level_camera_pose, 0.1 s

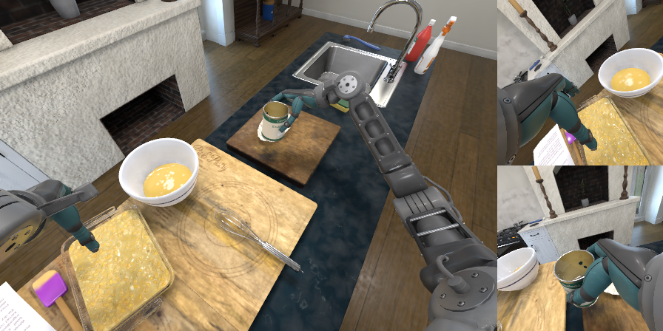R 82 458 526, -62 69 -37, -54 -2 84, 66, tips 16 6 125, 21 87 125, 4 87 125, -12 83 121. L -303 379 163, 0 100 0, 66 0 -75, 96, tips 15 12 123, 21 -106 124, 4 -106 125, -13 -107 122. Base. Head -41 53. Camera 670, 0 80 61, 100 0 0
R520614382438569463446498584066t500500500i500500500m500500500r500500500 L424595291500600500566500425096t500500500i500500500m500500500r500500500 B500500500 E500500

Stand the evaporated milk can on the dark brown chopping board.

R531622385438569463447498585052t501533495i499481499m500491499r500497500
